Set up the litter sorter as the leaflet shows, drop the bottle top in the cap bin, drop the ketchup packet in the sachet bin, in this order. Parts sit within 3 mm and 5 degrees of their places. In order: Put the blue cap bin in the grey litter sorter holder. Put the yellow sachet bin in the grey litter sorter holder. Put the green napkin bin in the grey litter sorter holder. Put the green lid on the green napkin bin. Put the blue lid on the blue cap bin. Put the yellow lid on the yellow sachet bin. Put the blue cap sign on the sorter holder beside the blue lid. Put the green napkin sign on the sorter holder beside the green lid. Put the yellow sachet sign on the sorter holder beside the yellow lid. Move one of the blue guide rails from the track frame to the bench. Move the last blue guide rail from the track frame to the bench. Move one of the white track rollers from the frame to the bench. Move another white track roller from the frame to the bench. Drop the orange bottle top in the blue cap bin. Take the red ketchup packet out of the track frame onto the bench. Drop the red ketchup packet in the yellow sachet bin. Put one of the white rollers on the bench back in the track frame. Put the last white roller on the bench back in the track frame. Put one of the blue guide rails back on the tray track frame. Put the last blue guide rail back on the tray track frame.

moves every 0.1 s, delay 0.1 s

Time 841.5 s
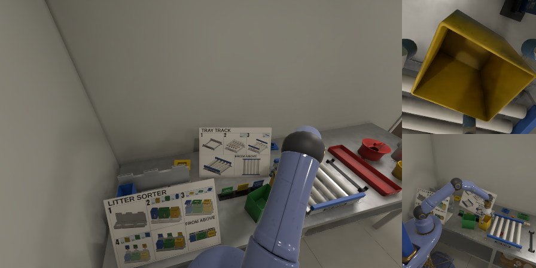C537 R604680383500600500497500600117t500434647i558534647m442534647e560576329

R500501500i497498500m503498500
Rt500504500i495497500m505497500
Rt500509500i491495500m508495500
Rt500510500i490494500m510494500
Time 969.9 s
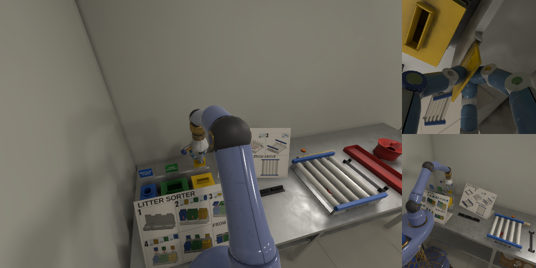C537 R494658398501600501477499597000t500489644i507503643m497502644e512562326

hold
Rt500513493i483491488m518489486
Rt500504498i495497497m506497497
Rt500499500i501500500m499500500
Rt500499500i501501500m499501500
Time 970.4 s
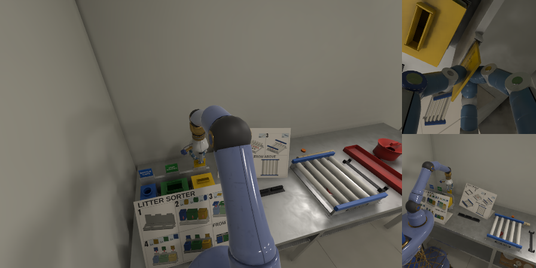C537 R494657398501600501477499597001t500488645i508503644m496503645e512562326

Rt500499499i501501499m498501499
Rt500498499i501501499m498501499
Rt500493500i505503500m492504500
Rt500484502i512507503m485508502
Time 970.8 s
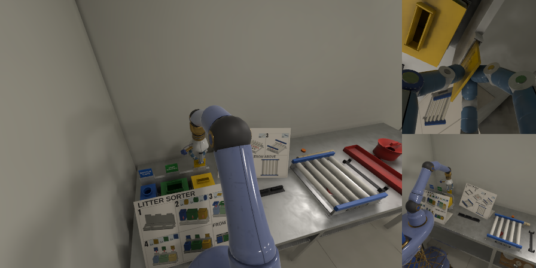C537 R494658398501600501477499597007t500485644i510505643m493505644e512562326

Rt500487502i512507503m485508502
Rt500493502i509506503m489506502
Rt500500501i505504501m494503501
hold
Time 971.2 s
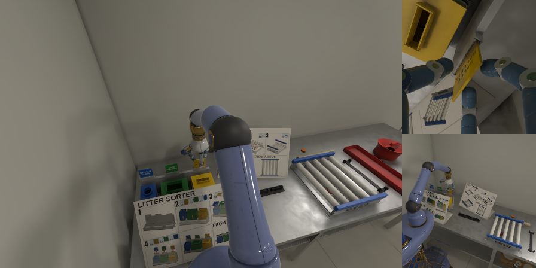C537 R494658398501600501477499597035t500473647i522512646m479512646e512562326

hold
R500497500
R500493500
R500485500
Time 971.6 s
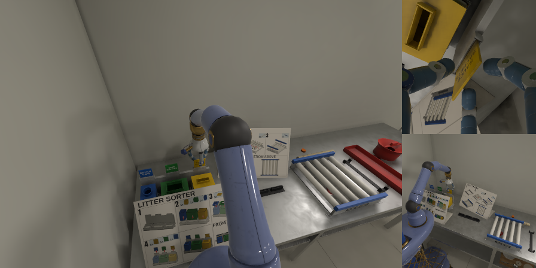C537 R494655398501600501477499597036t500474647i523513646m478513646e512562325

R501477499
R504471497
R507470494
R513478491
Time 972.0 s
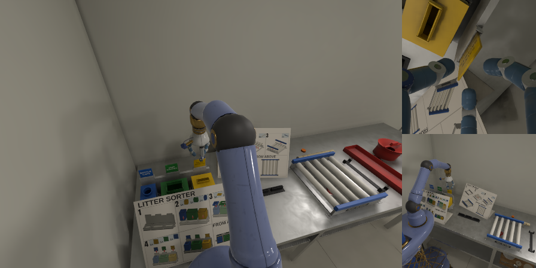C537 R496645397501600501477499597036t500474647i523513646m478513646e514557321

R519492488
R523508485
R526520483
R528527483
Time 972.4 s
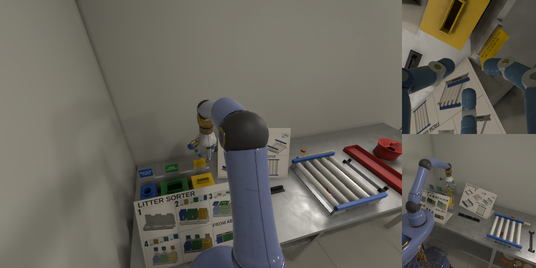C537 R505647391501600501477499597036t500474647i523513646m478513646e518553316

R528528483
R523525486
R517519489
R509510494
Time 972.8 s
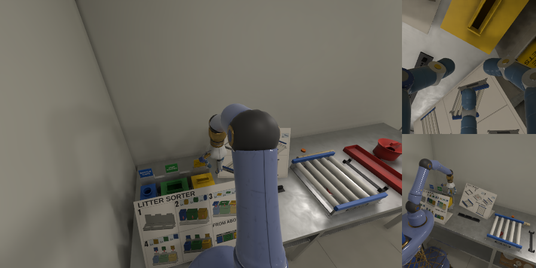C537 R515658384501600501477499597036t500474647i523513646m478513646e521552315

hold
hold
hold
B500499500
B500495500
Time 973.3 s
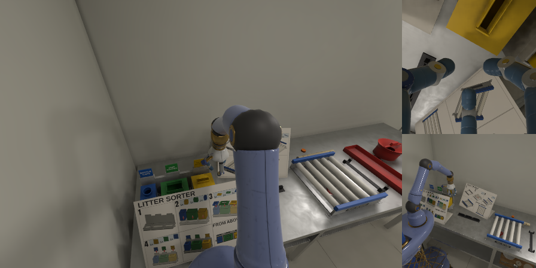C537 R516658384501600501477499597036t500474647i523513646m478513646e522552315

R500500500 B499489500
B499483500
B499478501
B499473501
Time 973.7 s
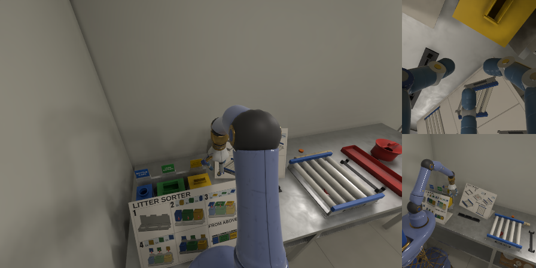C537 R516658384501600501477499597036t500474647i523513646m478513646e522552315

B498469501
B498464501
B498459501
B498455501
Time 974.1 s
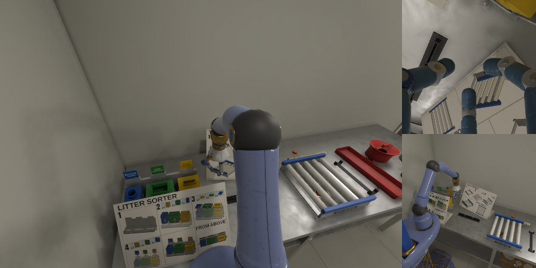C537 R516658384501600501477499597036t500474647i523513646m478513646e522552315

B498452501
B497450501
B497447501
B497444501
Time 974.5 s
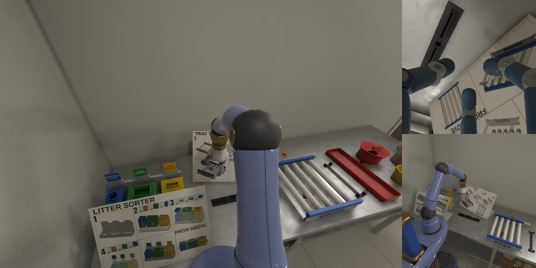C537 R516658384501600501477499597036t500474647i523513646m478513646e522552315

B497443501
B497442501
B497441502
B497441502
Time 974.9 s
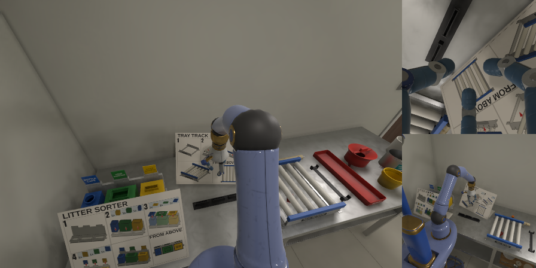C537 R516658384501600501477499597036t500474647i523513646m478513646e522552315

B497442501
B497443501
B497444501
B497446501
